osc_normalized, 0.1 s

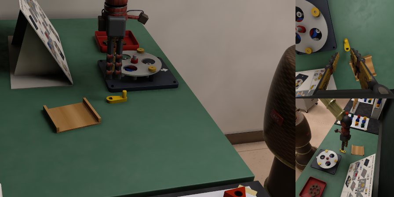R 718 -155 105, 0 -1 -100, 15 99 -1, 40. Camera 1029 952 693, -31 -80 -51, -95 31 9

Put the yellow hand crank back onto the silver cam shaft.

[0.005, 0.014, -0.058, 0.001, 0.001, 0.039, 0.39]
